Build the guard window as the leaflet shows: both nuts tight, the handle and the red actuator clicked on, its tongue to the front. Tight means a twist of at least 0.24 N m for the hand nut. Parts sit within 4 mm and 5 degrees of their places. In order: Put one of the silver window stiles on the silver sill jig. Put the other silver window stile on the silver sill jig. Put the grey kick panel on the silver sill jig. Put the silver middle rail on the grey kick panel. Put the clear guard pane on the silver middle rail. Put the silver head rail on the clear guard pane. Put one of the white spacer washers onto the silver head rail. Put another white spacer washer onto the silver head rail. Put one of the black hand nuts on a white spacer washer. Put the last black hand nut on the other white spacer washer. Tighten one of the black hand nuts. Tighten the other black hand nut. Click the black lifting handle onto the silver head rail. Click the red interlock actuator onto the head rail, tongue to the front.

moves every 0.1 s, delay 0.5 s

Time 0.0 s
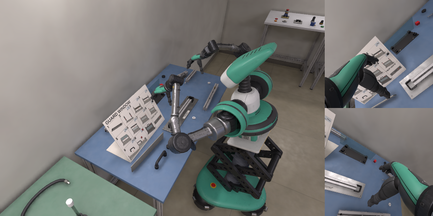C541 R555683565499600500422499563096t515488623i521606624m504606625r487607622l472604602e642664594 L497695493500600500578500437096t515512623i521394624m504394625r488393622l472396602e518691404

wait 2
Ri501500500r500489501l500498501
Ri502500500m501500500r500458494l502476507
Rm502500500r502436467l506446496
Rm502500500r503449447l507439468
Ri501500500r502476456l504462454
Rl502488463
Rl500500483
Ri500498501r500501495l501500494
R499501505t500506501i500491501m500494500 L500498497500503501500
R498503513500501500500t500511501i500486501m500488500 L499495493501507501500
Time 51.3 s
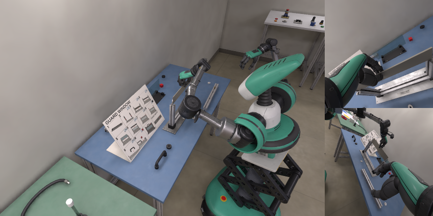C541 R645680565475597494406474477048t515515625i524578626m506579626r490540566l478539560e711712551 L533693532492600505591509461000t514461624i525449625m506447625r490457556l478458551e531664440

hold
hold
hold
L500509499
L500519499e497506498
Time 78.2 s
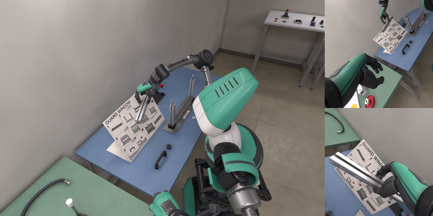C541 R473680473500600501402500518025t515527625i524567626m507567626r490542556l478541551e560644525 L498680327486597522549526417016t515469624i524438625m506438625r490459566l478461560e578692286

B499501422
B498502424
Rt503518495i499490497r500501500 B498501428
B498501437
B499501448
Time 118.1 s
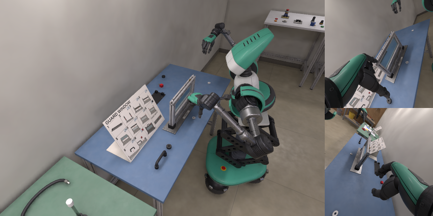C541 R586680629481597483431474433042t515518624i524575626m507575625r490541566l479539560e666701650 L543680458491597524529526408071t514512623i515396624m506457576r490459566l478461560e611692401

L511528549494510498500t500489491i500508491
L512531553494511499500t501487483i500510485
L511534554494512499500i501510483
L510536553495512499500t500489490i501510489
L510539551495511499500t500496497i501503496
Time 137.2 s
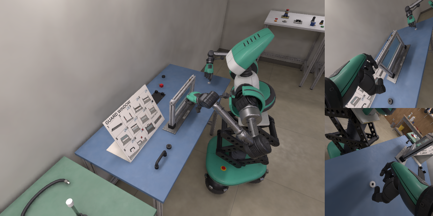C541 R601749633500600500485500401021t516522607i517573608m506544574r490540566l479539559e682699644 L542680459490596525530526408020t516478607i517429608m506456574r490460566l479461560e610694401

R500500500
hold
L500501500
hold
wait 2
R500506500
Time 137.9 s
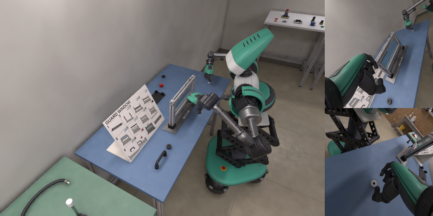C541 R601750633500600500485500401021t516522607i517573608m506544574r490540566l479539559e682700643 L542680459492597525529526408020t516478607i517429608m506456574r490460566l479461560e610694401

R499512500 L500499500
R499519501
R499522501
R500519500
R500511500500500501500 L500500500
R500505500
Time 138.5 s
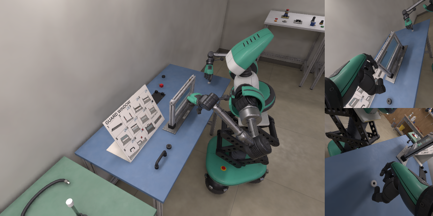C541 R601751633500600500485500401021t516522607i517573608m506544574r490540566l479539559e682700644 L542681459492597525529526408020t516478607i517429608m506456574r490460566l479461560e610694401

hold
R501501500
hold
hold
Rt501505500i501496501
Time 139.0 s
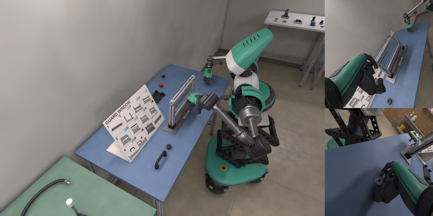C541 R600760634499600500485500401021t516522607i517573607m506544574r490540566l479539559e681699644 L542681459492597525529526408020t516478607i517429608m506456574r490460566l479461560e610694401

hold
Ri501495501
Ri500495501
Rt500501500i500495500
Rt500501500i500495500
Rt500503500i500495500
Rt500499500i500500501
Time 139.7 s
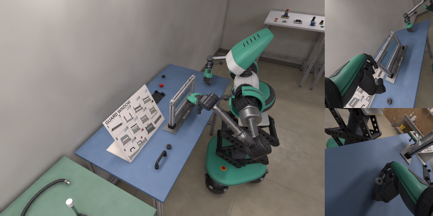C541 R601760634499600500485500401016t517526607i517569607m506544574r490540566l479539559e681699644 L542681459492597525529526408020t516478607i517429608m506456574r490460566l479461560e610694401

Rt500502499i500499499m500500499r500500499l500500499
Rt500504498i501496498m500500497r500500497l500500498
Rt501506498i501495498l501500497
Rt500504498m500500497r500500497
R500499500t500505498i501493498m500500497r500500497l501501497
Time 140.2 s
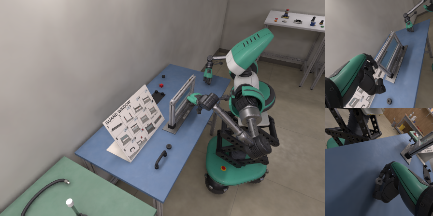C541 R601760634499600500485500401012t517527606i518564607m506543574r490540566l479539559e681699644 L542681459492597525529526408020t516478607i517429608m506456574r490460566l479461560e610694401

R501495500m500500497r500500497
R500485500m500500497r500500497l500500498
R500472500t500503499i501495498m500500497r500500497l500500498e502503498
R498458498t500501499i501496499m500500497r500501498e501504499
R497446496m500501498l500501499e496500502
R495439493t500502499i500495498r499502500e492498505
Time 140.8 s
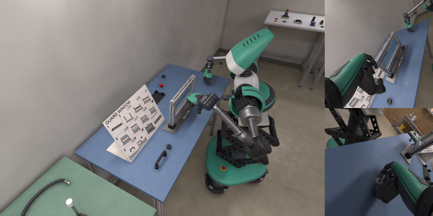C541 R601759634499600500485500401009t518529606i518564608m506544569r490540561l479540555e681699644 L542681459492597525529526408020t516478607i517429608m506456574r490460566l479461560e610694401

R492436491500499499500t500503499m500501499r499502499l500501499e485495509
R490436487i501494497m500500499l500501499e479491512
R487439482499498500500t500504498m500500498r500501498e473486514
R482442476499498500500t500505498i501493497r500501498l500501499e469483515
R478446471500498500500
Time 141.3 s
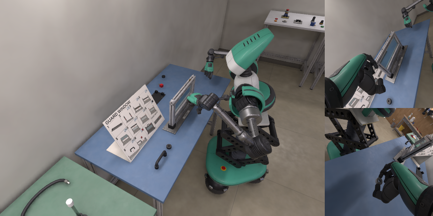C541 R600737632499600500485500401010t518529606i518564608m506544565r490541558l479540553e681700644 L542681459492597525529526408020t516478607i517429608m506456574r490460566l479461560e610694401

R474451465500498499500
R470457460499497500500
R467464455499497500500
R464471452499496500500
R462479449500496500500e450467497
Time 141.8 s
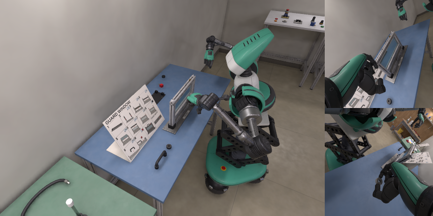C541 R593707622499600501488500401010t518529607i518563608m506545563r490543556l478542551e667693651 L542681459492597525529526408020t516478607i517429608m506456574r490460566l479461560e610694401

R461485448499496500500e449468492
R461490447499497501500e451471488
R460497446499497501500e448476483
R462503449500497501500e452481481
R465509453500497501500e456487480
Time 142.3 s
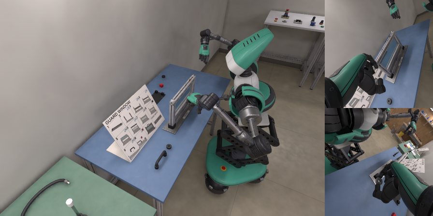C541 R576690600500600500494500400010t518529607i518563608m506545563r490543556l478542551e643678653 L542681459492597525529526408020t516478607i517429608m506456574r490460566l479461560e610694401

R472511463499497501500e467491483
R482511475
R491508488
R496505496
Rt500503499i501495498
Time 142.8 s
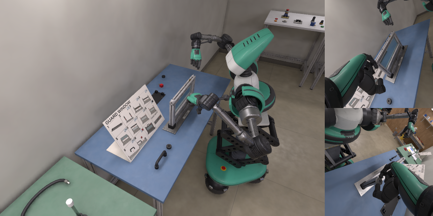C541 R558689575500600501500501400010t518529607i518563608m506545563r490543556l478542551e618666645 L542681459492597525529526408020t516478607i517429608m506456574r490460566l479461560e610694401

Rt500501499i501497498m500500501r500500501
Rm500500502r500499502l501499501
Rm500500503l501499502
R501500500499500502500r500499502
R501501499499500505500
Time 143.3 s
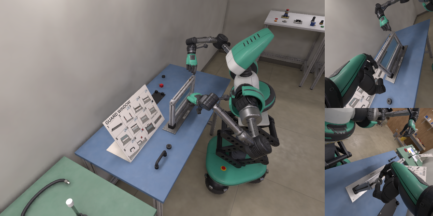C541 R552692568499600500502500400010t518529607i518563608m506545563r490543556l478542551e612665641 L542681459492597525529526408020t516478607i517429608m506456574r490460566l479461560e610694401

R502502499499500507500
R502503499499500508500
R502503500498500507500
R501502500498500506500
R501501500
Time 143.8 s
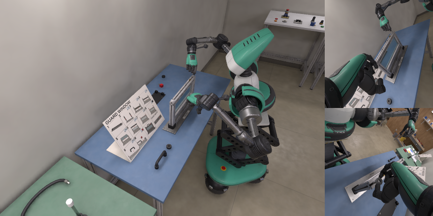C541 R552693568496600499502499400010t518529607i518564607m506545566r490542559l479541553e613665642 L542681459492597525529526408020t516478607i517429608m506456574r490460566l479461560e610694401

hold
hold
hold
R500501501499500498500
R499501501498500496500
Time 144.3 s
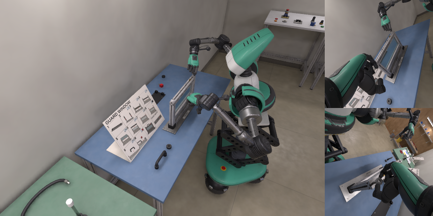C541 R553694568485599496502497400010t518529607i518564607m506545566r490541559l479541553e617668645 L542681459492597525529526408020t516478607i517429608m506456574r490460566l479461560e610694401

R499502501498500495500
R499501500498500496500
R500504500
R500506500
R500509500
R500510500
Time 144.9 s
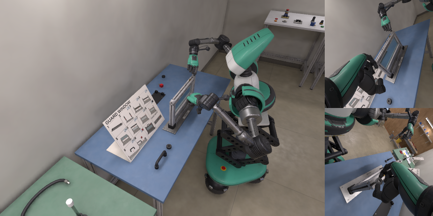C541 R552694568490599494502494400010t518529607i518564607m506545566r490541559l479541553e616668645 L542681459492597525529526408020t516478607i517429608m506456574r490460566l479461560e610694401

R500510500
R500508500
hold
R501502500
Ri500495499
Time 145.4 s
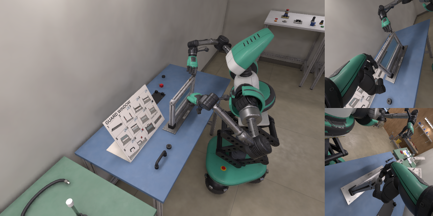C541 R552698568491599493502493400010t518529607i518564607m506545566r490541559l479541553e616670645 L542681459492597525529526408020t516478607i517429608m506456574r490460566l479461560e610694401

Rt500502499i501495498
Ri501494498m500500499r500501499l500500499
Rt500503499i501493497m500500498r500501498l500501498
Rm500500497 Lt501500501i500499502m500500501
Rr500501498 Lt501505508i500492510m499499512
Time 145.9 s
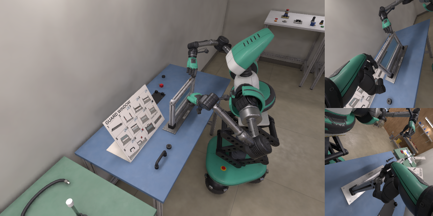C541 R552700568491599493502494400010t518529606i518564608m506545566r490541559l479541553e616671645 L542681459492597525529526408020t516478607i517429608m506456574r490460566l479461560e610694401

Lt503517516i501479516m498486535
Lt499528515i504471513m499463546
Lt500528508i506476506m501443537
Lt498518501i506488501m502451517
Lt498508499i504495500m502472503
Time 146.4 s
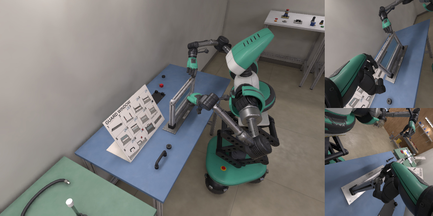C541 R552700568491599493502494400010t517529606i518564608m506545563r490543557l478542551e616671645 L542681459492597525529526408022t517479609i517427612m506457577r490460566l479461560e610694401

Lm500489499
hold
Ri501494498 Lt499497501i500505501m500502500
Rt500501500i500498499 Lt500492501i500512501m500509500
Rt500499500i500501500 Lt500489501i500516501m500512500
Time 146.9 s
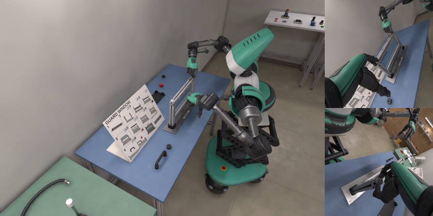C541 R552700568491599493502494400010t517529606i518564608m506545563r490543556l478542551e616671645 L542681459492597525529526408096t516511623i523395625m506397626r490460566l479461560e610694401

Rt500498500 Lt500488500i500513500m500511500
Rt500497501i500502500 Lt500489500i500512500m500512500
Rt500497501i500503500 Lt500488500i500512500m500512500
Rt499493502i499506500m500500502r500499501l500499501 Lt500487500i500505500m500512500
Rt499493502i499506500m500499506r500500503l500500503 Lt500495500i500505500m500505500
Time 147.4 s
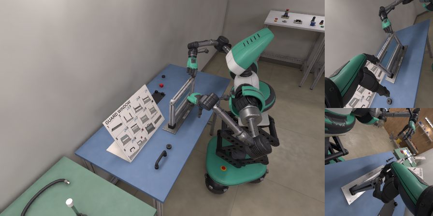C541 R552700568491599493502494400010t517529606i517565608m506545563r490543556l478542551e616671645 L542681459492597525529526408085t515504625i524406625m506402625r490460566l479461560e610694401

Rt499493501i499503500m500498507r500498506l500499504 Lt500496500m500505500
Rt500495501m500499507r500499504l501497504 Lt500497500m500504500
Rt501496501m500500505l501498504 Lm500503500l500500499
Rt501499501m500501504r500499505l501499504 Lt500499500l500499500
Rt501501500i501498499r500499504l500500503 Lt500498500i500501500m500502500l500499500
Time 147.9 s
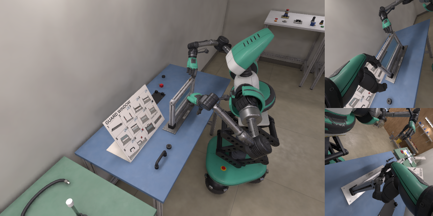C541 R552700568491599493502494400018t516524606i517570608m506544565r490542557l478541552e616671645 L542681459492597525529526408053t515487624i524420625m506419626r490460566l479461560e610694401

Rt501503500i501495499m500500499r500500501l500501500 Lt500499500i500500501m500501500l500500501
R500500500t501505499i501494498m500500497r500500497l500500497 L499500500i500499500
R500496500t500500501i499502501m500500501r500500501l500500501 L493505499498498500500i500499500m500499500
R500489501500501499500t500498501i499504501m500500502l500500502e501492498 L485511498497494499500
R502476505500502499500r500500502l500500502 L472523497495488498500
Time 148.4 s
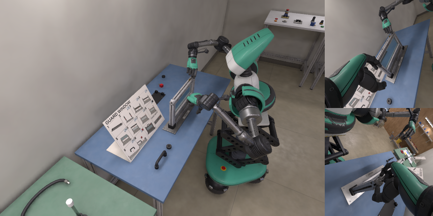C541 R552700568491599493502494400020t516522606i517571607m506544574r490540565l479539559e616671645 L542681459492597525529526408047t515485624i524423625m506422626r490460566l479460559e610694401

R506466512499505500500r500500501 L461533495493483497500i500501500
R514465526497510500500 L455542493492481496500
R521470540496515499500 L455545492492480496500
R527479551495518499500 L459550492493480496500
R530485556495520499500 L464554492493481496500
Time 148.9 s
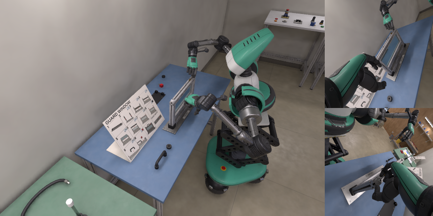C541 R553695568492599494501494400019t517523606i517571608m506543574r490540566l478539559e617668645 L536685458491598520537522410047t515484624i524422626m506422626r490460566l479461560e609693401

R531491558495521499500 L470559492494484496500e492501501
R531494558495521499500 L476561493495486497500e493502501
R531497558495522499500 L483562495497490498500e497503501
R532497558495522500500 L489558497498493499500e498501501
R532499557495521501500 L495546498e498501501
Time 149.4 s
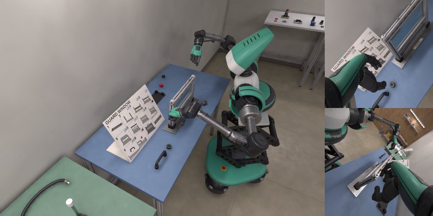C541 R563682588490599488475486404020t517522606i517571608m506543574r490540566l478539559e637674652 L515709453496600505566507425046t515484624i524423626m506422626r490460566l479461560e604690402

R529499553495519501500 L498530499499498500500e499501501
R522499541497515500500 L499515500e500501501
R514500527498510500500 Le501501501
R506500512
R502500504
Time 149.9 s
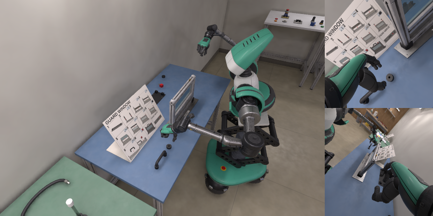C541 R579681617484597483442477422020t517522606i517571608m506543574r490540566l478539559e664689652 L506738451500600500577500436046t515484624i524423626m506422626r490460566l479461560e602691402

hold
hold
L500504500
L501510500
L501518500
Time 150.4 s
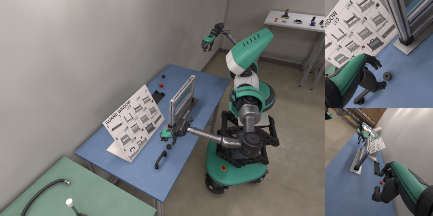C541 R585680629481596482431474433020t517522606i517571608m506543574r490540566l478539559e671695649 L506742451500600499578499437046t515484624i524423626m506422626r490460566l479461560e601691402

L501522500
L500522500
L500519500
L500513500
L500508500
L500503500500499501500
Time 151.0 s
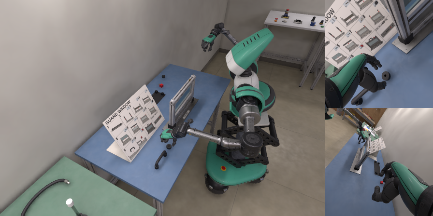C541 R585681629481597482431474433020t517522606i517571608m506543574r490540566l478539559e671695649 L506747451500600499578499437046t515484624i524423626m506422626r490460566l479461560e601691402

hold
hold
hold
hold
Lt500497500i500503500m500503500
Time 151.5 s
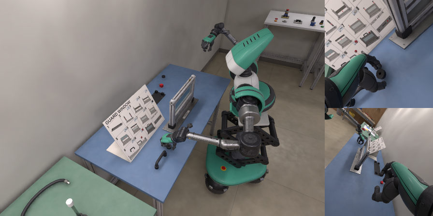C541 R585681629481597482431474433020t517522606i517571608m506543574r490540566l478539559e671695649 L506754451500600499578499437046t515484624i524423626m506422626r490460566l479461560e600691402

Lt500495500i500505500m500505500
Li500506500m500505500
Lt500496500i500506500m500505500
Lt500496500i500506500m500505500
Lt500496500i500506500m500505500
Lt500496500i500506500m500505500
Lt499500500i500501500m500505500
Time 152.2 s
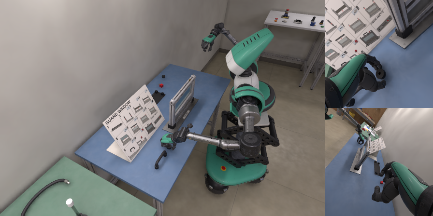C541 R585681629481597482431474433020t517522606i517571608m506543574r490540566l478539559e671695649 L506754451499600499578500438038t515480624i524427626m506427626r490460566l479461560e601691402

Lt500499500i500502500m500501500
Lt500491498i499505498m500503498l500500499
Lt501484497i499508498m500505498r500500497l501500497
Lt501485497i499507498m500505498
L500499500i499507498m500506498r500500497
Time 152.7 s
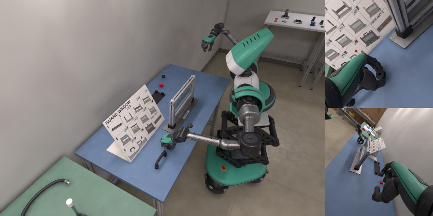C541 R585681629481597482431474433020t517522606i517571608m506543574r490540566l478539559e671695649 L506754451499600499578500438029t515478625i524434626m506433626r490460566l479461560e601691402

L500496500i499508498r500500497l501500497
L500491500t502486497
L501481501r500500497
L501469501t502485496r499500497l500500498
L500455502m500507498l500500498
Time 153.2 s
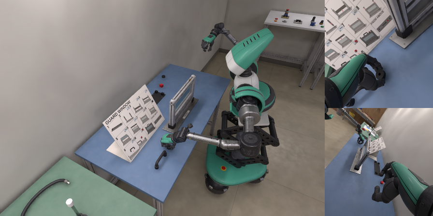C541 R585681629481597482431474433020t517522606i517571608m506543574r490540566l478539559e671695649 L506754451499600499578500438027t515476625i524434626m506433625r491460563l479461557e601691402

L500445503500499500500t502484496r500499498l500500498
L500439505500498500500t502484496i498509497m500508497l500499498
L500438507500497499500t502482495i498510497r500499499
L500437511500496499500r499499499
L500438515500494499500r499499499l500499499
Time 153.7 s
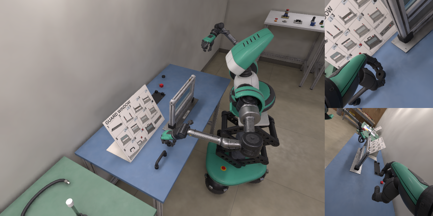C541 R585681629481597482431474433020t517522606i517571608m506543574r490540566l478539559e671695649 L506742451499600499578500438027t515476624i524434626m506433625r490461559l479461554e602691402

L501440520500491500500t503482495
L502443526500488500500
Re500500501 L503449535500485500500r500498499l500499499e472481513
L504456542500482500500e470477517
L506466550500478500500e468474521
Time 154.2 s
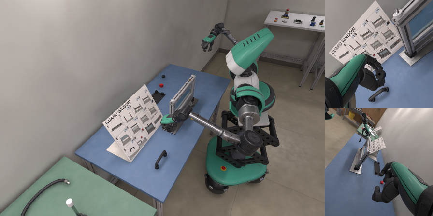C541 R585681629481597482431474433020t517522606i517571608m506543574r490540566l478539559e671695649 L507711456500600499582500443027t515476624i524435625m506434625r490459557l479460552e597688403

L509479554499476500500e466475525
L509491554500476500500e468476527
L510500548500478500500
L508506534500483500500
L506508521500490500500
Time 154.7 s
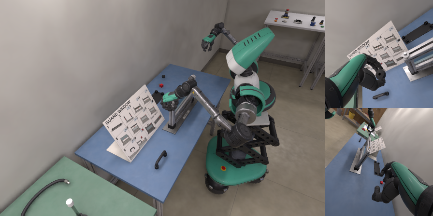C541 R585681629481597482431474433020t517522606i517571608m506543574r490540566l478539559e671695649 L509687474500600500595500468027t516476624i524435625m506434625r490457556l478458550e583679410

L502505509
hold
hold
hold
L501500500500499500500
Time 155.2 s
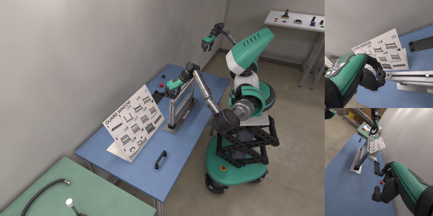C541 R585681629481597482431474433020t517522606i517571608m506543574r490540566l478539559e671695649 L513686494500600499600500500027t516476624i524435625m506434625r490457556l478458550e570670422

hold
L500502500500500499500
L499505500501500498500
L499507501
L500506501
L500505500
